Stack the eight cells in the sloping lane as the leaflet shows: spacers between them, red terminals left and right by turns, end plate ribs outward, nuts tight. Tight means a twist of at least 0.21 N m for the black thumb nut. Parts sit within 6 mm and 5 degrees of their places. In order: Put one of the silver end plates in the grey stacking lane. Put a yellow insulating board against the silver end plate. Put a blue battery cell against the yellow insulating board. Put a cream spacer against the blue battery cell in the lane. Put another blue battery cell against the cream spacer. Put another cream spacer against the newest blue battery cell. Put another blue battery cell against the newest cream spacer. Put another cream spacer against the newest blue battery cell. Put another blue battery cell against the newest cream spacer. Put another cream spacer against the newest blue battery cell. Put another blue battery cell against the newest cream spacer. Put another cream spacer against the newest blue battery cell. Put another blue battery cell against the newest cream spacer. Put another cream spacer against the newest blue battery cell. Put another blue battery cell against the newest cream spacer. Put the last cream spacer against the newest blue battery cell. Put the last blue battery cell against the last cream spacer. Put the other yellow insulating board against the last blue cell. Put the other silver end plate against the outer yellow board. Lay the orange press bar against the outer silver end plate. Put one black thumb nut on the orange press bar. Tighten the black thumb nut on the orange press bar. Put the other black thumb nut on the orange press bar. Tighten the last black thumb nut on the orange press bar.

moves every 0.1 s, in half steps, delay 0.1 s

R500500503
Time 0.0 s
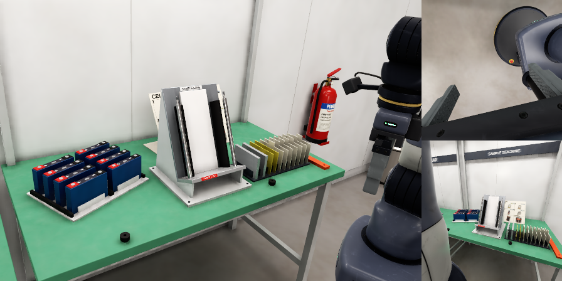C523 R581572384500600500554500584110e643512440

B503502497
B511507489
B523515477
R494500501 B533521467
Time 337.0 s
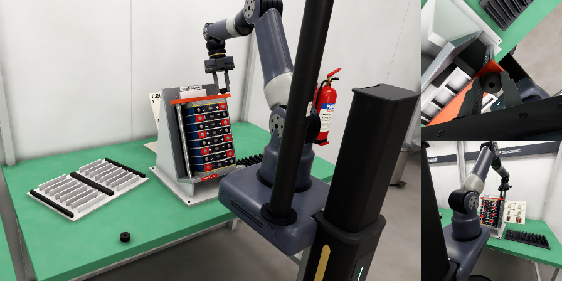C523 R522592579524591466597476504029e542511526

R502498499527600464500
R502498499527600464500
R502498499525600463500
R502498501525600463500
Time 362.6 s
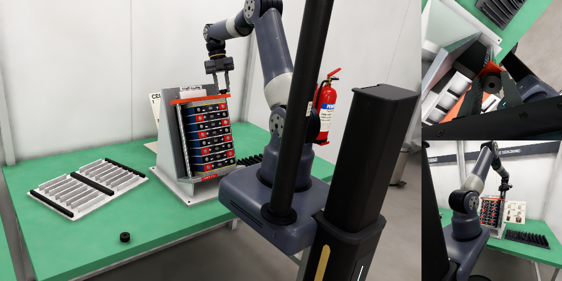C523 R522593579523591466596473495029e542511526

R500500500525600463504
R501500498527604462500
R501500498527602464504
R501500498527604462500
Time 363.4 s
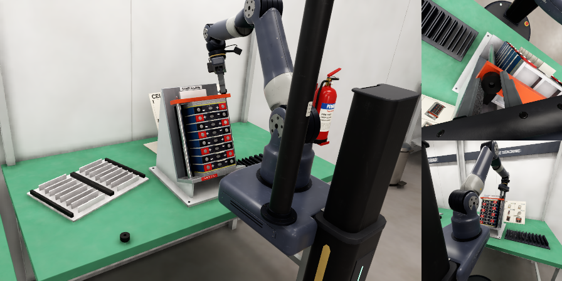C523 R522593579523591466479471407029e542511526

R500498500521582469504
R502498499517560478500
R503498497508534488500
R503498497503512497504
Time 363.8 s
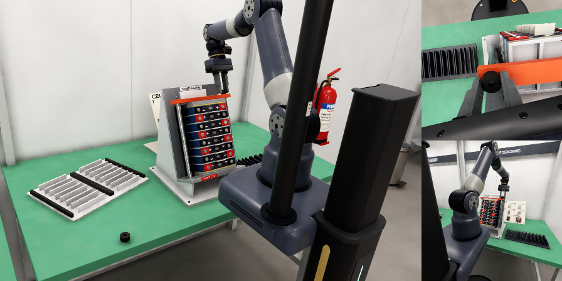C523 R522593579524591466426495433028e542511526

hold
R501498498500500500500
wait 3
R502498499500500500515
R502498499500500500511
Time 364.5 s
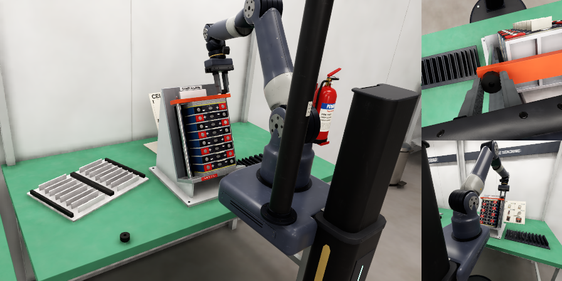C523 R522593579523591466422497437027e542511526

hold
hold
R502498499499496502500
R501498498494480507500
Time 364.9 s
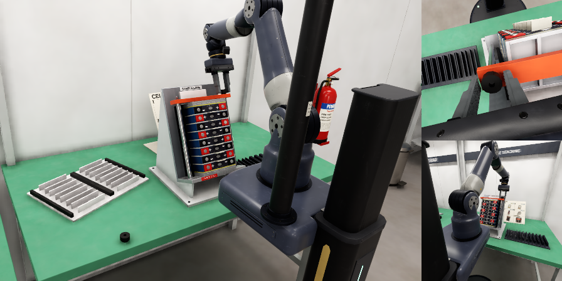C523 R522593579523591466422497437038e542511526

R501500498489458516500
R501500498482430526500
R502498499476410533500
R502498499475402537500
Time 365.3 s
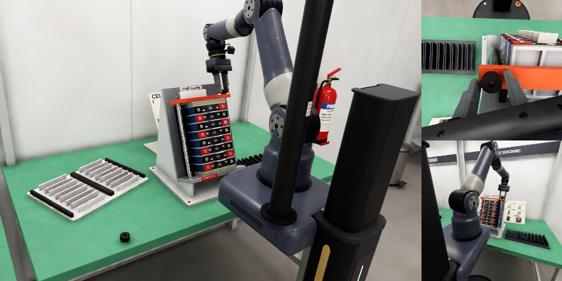C523 R522593579524591466446483417038e542511526

R502498499475400537500
R501498498475402537500
R501500498475402537500
R502500499473400538500
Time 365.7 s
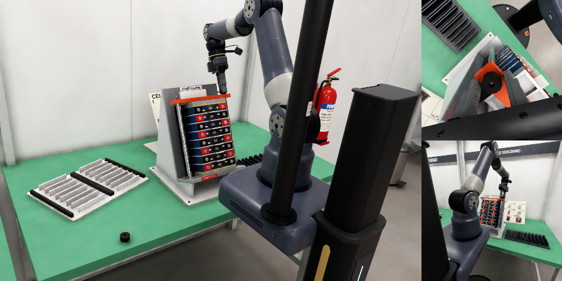C523 R522593579524591467521462410038e542511526

R502498499473398538500
R502498499475400537500
R501498498475400537500
R502500499473398538500
